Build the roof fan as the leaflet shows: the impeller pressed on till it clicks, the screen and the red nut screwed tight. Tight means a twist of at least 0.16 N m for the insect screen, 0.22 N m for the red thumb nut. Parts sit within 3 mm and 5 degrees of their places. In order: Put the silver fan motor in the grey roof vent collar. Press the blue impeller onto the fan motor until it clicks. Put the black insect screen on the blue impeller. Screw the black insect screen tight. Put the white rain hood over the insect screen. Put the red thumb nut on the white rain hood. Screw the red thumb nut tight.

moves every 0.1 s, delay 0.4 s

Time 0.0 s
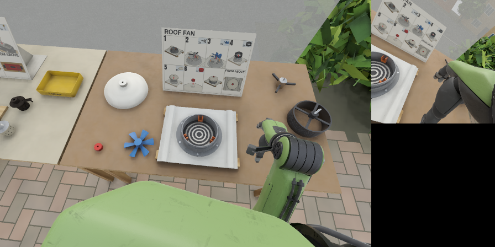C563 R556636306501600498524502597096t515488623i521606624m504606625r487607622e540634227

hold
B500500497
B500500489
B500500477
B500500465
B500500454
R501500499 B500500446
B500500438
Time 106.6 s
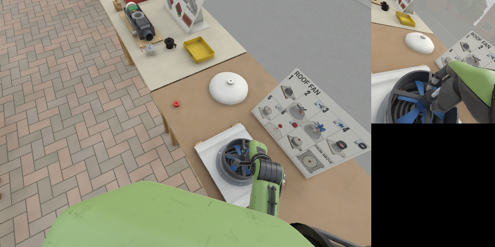C563 R558678308492600501537502593010t504528625i523563626m507544571r490541562e538632211

Rt503498499i498504500
Rt501497499i499505500
Rt497498500i503503500
Rt490500500i510500500
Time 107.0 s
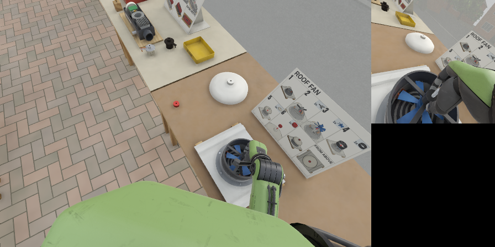C563 R558678308492600502537501593014t512525625i516565626m507544571r490541562e537632211

Rt485505500i515495500
R500500500t485508500i514492500
Rt492510500i507491499
Rt503513500i498488498
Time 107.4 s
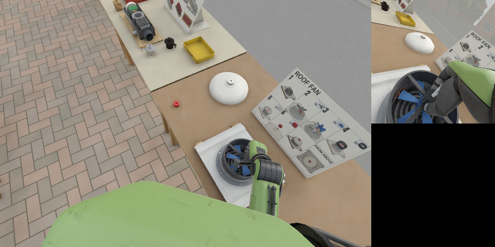C563 R558678308492600501538502593020t512522625i517570626m507544571r490541562e538632211

Rt511516499i492485496
Rt513516498i491485495
Rt515510499i493488496
Rt515510499i493488496
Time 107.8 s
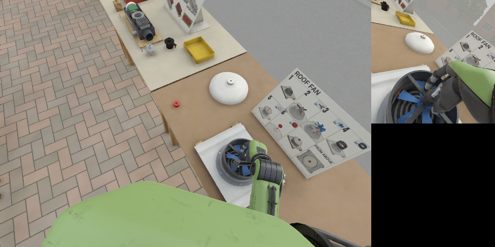C563 R558678308492600501538502593007t497530625i532561626m507544571r490541562e538632211

Rt516511498i494488495
Rt515512497i493488495
Rt515514496i493487494
Rt515515495i493487494
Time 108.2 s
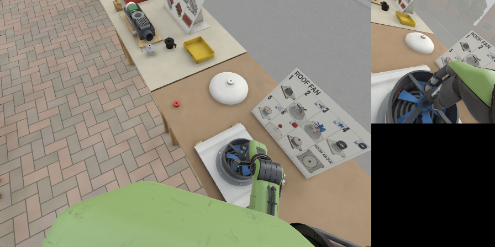C563 R558678308492600501537502593005t500532625i528560626m507544571r490541562e538632211

Rt515517495
Ri497485495
Rt511519495
Rt503499499i497503500
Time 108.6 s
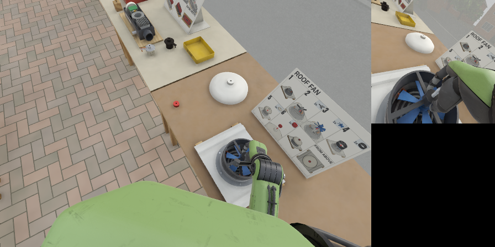C563 R558678308492600502537502593011t505527625i522563626m507544571r490541562e537632211

Rt502496499i499506500
Rt499496499i501505500
R500500500t493499500i507502500
Rt486503500i513497500
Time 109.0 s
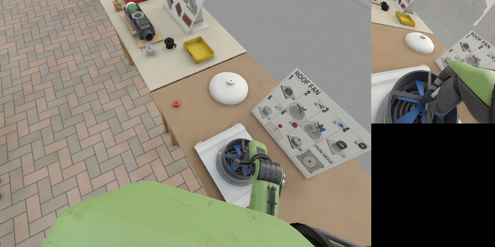C563 R558678308492600502537501593014t513525625i516565625m507544571r490541562e537632211

Rt484508500i515493500
Rt489509500i511492500
Rt499511500i502490499
Rt509515499i494486497
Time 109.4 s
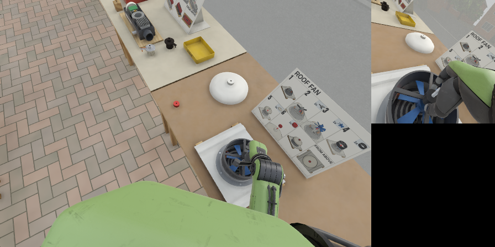C563 R558678308492600501538502593020t510522625i519570626m507544571r490541562e538632211

Rt513516498i491484495
Rt515510499i493488496
hold
Rt515510499i493488496
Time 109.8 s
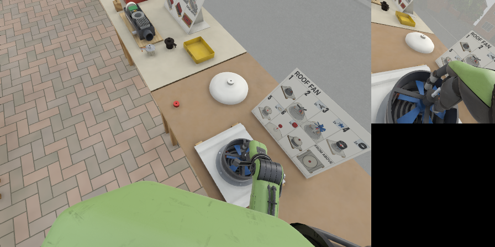C563 R558678308492600501538502593005t498532625i531560625m507544571r490541562e538632211

Rt514512498i493488495
Rt514513497i493488495
Rt514514496i493487494
Rt514515496
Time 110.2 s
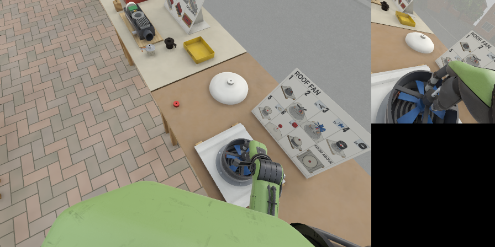C563 R558678308492600501537502593006t501531625i529560626m507544571r490541562e537632211

Ri495486495
Rt511518495i497486495
Rt502500499i498503500
Rt500497499i500505500
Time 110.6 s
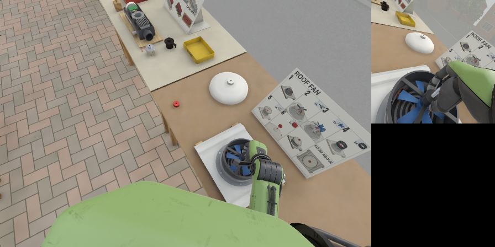C563 R558678308492600501537502593010t505528625i524563626m507544571r490541562e538632211

Rt499497499i502505500
R500500500t496499500i505502500
Rt491502500i509498500
Rt488506500i512494500
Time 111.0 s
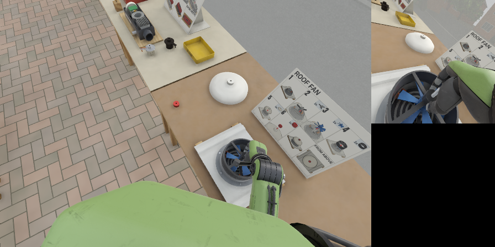C563 R558678308492600502537502593015t511525625i518566626m507544571r490541562e537632211

Rt489507500i510493500
Rt496509500i503492499
Rt506513500i496488498
Rt512516499i491484496
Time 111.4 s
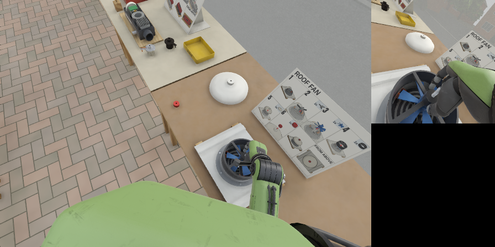C563 R558678308492600501538502593017t504524625i525568626m507544571r490541562e538632211

Rt515511499i492488496
Ri493488496
Ri494488496
Rt513511499i495488496
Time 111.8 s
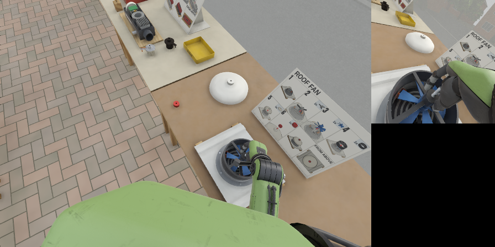C563 R558678308492600501538502593004t498532625i531559625m507544571r490541562e538632211

Rt513512499
hold
hold
Ri495488495
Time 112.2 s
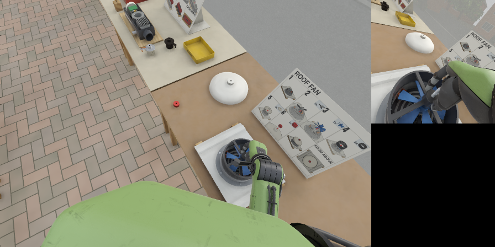C563 R558678308492600501538502593006t501531625i528560626m507544571r490541562e537632211

Rt513513498
Rt510516497i495486494
Rt505510498i498491497
Rt499502499i503500499
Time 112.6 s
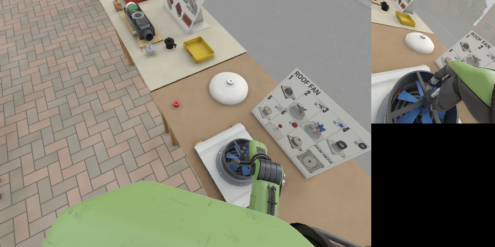C563 R558678308492600502537502593007t501530625i527561626m507544571r490541562e537632211

Rt497498500i504503500
Rt500496500i501505500
Rt505494500i494507500
Rt511494500i488507500
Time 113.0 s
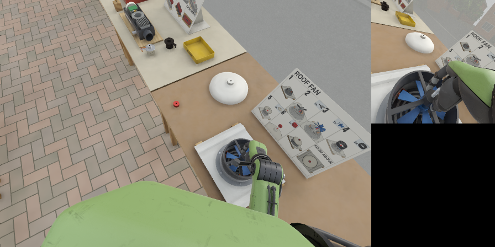C563 R558678308492600501538502593008t501530625i527561626m507544571r490541562e537632211

Rt513495500i487505500
Rt499501500i501499500
Rt503500500i498501500m500500502r500499502
Rt504500500i497501500m499500503r500499504
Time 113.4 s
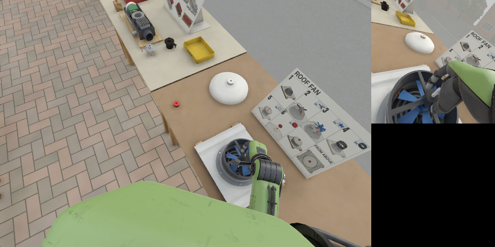C563 R558678308492600501538502593015t503525625i526568626m507544571r490541562e538632211

Rt507505500i494501500
Rt504508500i497496500
Ri499494500m500500501
Rt501501499i500494499
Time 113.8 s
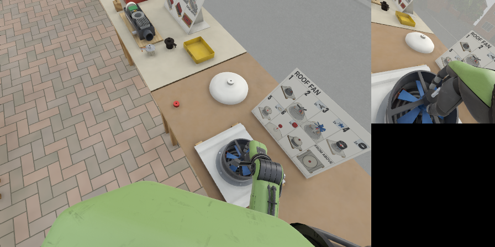C563 R558678308492600501538502593018t509523625i520570626m507544572r490540563e538632211

Rt501505498i500497499
Rt501512497i501491498m500500499r500500499
Rt502519495i502486496m500500497r500500497
Rt502523494i502483495
